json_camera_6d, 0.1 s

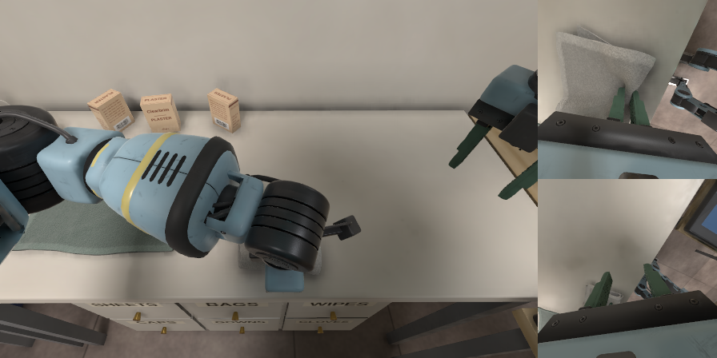R 285 -8 345, 0 62 78, 62 62 -49, 56. L 20 136 444, 0 43 90, 0 90 -43, 11. Base. Head 0 52. Camera 1277, 0 -62 -78
{"right": {"position": [0.285, -0.008, 0.345], "rotation": [0.785, -0.485, 0.386, 0.620, 0.616, -0.486], "gripper": 0.056}, "left": {"position": [0.020, 0.136, 0.444], "rotation": [1.000, -0.002, -0.002, 0.001, 0.902, -0.432], "gripper": 0.011}, "base": [0.000, 0.000, 0.000], "head": [-0.001, 0.900]}

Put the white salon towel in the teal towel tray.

{"right": {"position": [0.285, -0.008, 0.345], "rotation": [0.785, -0.485, 0.386, 0.620, 0.616, -0.486], "gripper": 0.056}, "left": {"position": [0.019, 0.139, 0.443], "rotation": [1.000, -0.002, -0.002, 0.001, 0.901, -0.434], "gripper": 0.009}, "base": [0.000, 0.000, 0.000], "head": [0.001, 0.900]}
